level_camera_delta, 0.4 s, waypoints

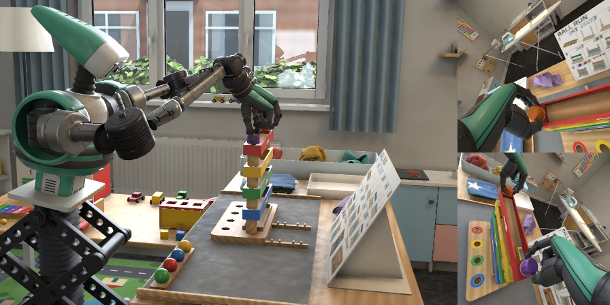R 74 237 1498, 0 100 0, 81 0 59, 11, tips -2 28 124, 32 63 126, 7 45 69, -10 42 62, -21 40 56. L 125 243 1771, 0 100 0, -99 0 -11, 26, tips 15 -25 124, 24 -66 125, 6 -67 126, -10 -43 56, -22 -42 51. Base. Camera 549, 0 19 98, 100 -1 0

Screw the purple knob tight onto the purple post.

R500500500500500500489t510510500i493487497m500500499r500500500l500500500 L500500500500500500485t501471490i498515495m500517494r500500500l500500500 B500500500
